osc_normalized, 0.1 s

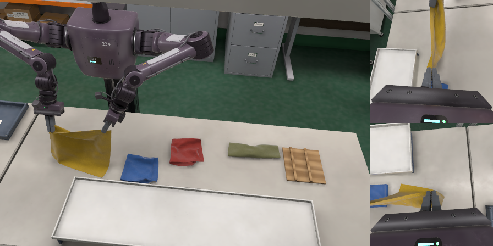R 459 -152 1043, 38 0 -93, 2 -100 0, 3. L 442 73 1051, 19 -47 -86, -98 -2 -21, 2. Base. Camera 1401 468 2130, -69 -4 -72, -9 100 3

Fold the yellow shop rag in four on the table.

[-0.072, -0.003, -0.060, 0.000, 0.028, 0.000, 0.93, -0.076, 0.001, -0.061, 0.000, 0.016, 0.003, 1.00, 0.000, 0.000, 0.000]
